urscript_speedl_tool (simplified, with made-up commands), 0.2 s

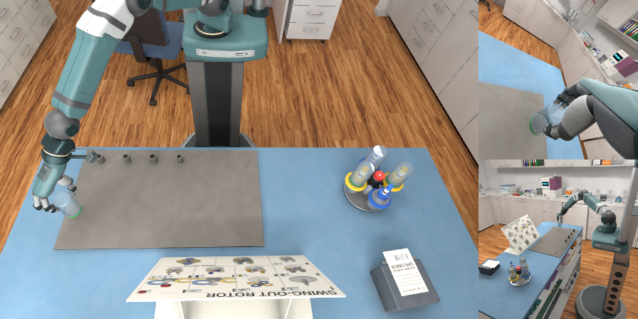R -469 751 359, -2 100 -3, -56 -4 -83, 42, tips 15 18 124, 22 74 125, 4 75 125. Base. Camera 862, 3 83 56, 100 -4 0

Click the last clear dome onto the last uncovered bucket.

speedl(in_tool([0.000, 0.000, -0.007, 0.00, 0.00, 0.00]), a=5)
rq_move(183)
set_thumb([0.000, 0.000, 0.000])
set_index([0.000, 0.000, 0.000])
set_middle([0.000, 0.000, 0.000])
set_base([0.000, 0.000, 0.00])
